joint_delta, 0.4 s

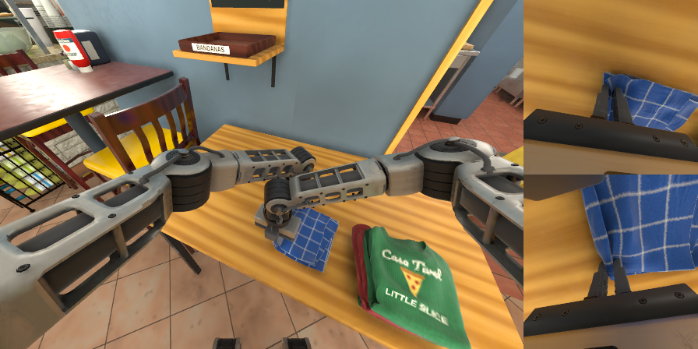R joints 77 20 -110 103 -109 72 -64, 357 -44 15, 2 -4 -100, -45 -89 3, 12. L joints 73 -15 -103 44 -96 72 35, 470 -102 15, 1 0 -100, -45 -89 0, 9. Torso joints 446. Base. Head 0 45. Camera 120 0 521, 71 0 -71, 0 -100 0

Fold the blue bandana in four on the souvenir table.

R498507496507495497502493 L492486501476504501489497 B500500500
